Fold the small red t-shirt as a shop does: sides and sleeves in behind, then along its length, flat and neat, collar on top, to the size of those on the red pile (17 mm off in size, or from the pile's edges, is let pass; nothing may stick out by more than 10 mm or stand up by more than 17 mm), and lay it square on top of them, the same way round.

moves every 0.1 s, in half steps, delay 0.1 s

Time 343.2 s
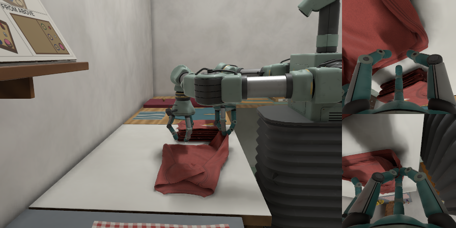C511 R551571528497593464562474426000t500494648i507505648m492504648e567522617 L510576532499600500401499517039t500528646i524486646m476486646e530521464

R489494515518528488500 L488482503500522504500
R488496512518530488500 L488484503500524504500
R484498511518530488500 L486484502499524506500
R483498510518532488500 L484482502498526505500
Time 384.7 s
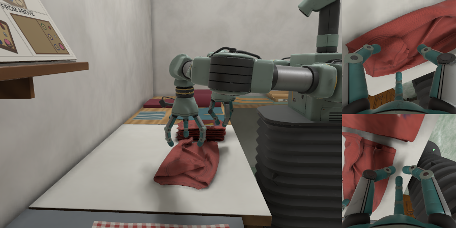C511 R551564536501600509594502466019t500483646i515509647m485509647e555506600 L511567486501600508509492599090t500553647i546474647m455473647e534507415

Re498510499 L500506441490516502500
L500506445492514503500
L501508452492512503500
L501506459493510501500
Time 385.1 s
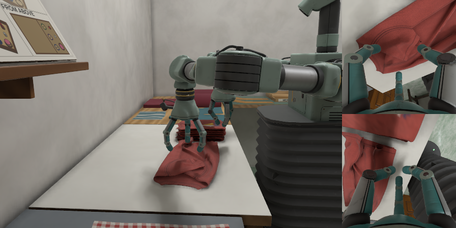C511 R551564536501600509594502466019t500483646i515509647m485509647e555507600 L511568476501600503518497598090t500553647i546474647m455473647e537507409

L501504472
hold
hold
hold
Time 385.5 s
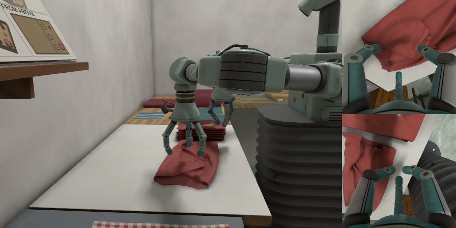C511 R551564535501600509594502466019t500483646i515509647m485509647e555507600 L510570470500600500522500598090t500553647i546474647m455473647e538507406

hold
L503508499
L503520499
L503534499
L501544498
